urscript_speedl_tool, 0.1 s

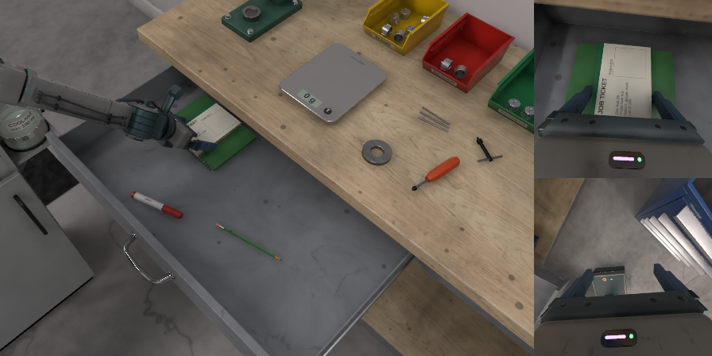R 246 657 -192, 0 100 0, 0 0 -100, 110. L -178 964 781, 46 76 46, 71 0 -71, 110. Camera 993, 0 83 56, 100 0 0

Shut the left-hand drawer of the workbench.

speedl(in_tool([0.000, 0.000, 0.000, 0.00, 0.00, 0.00]), a=5) # right
rq_move(0) # right
speedl(in_tool([0.003, -0.003, -0.038, 0.00, 0.00, 0.00]), a=5) # left
rq_move(0) # left
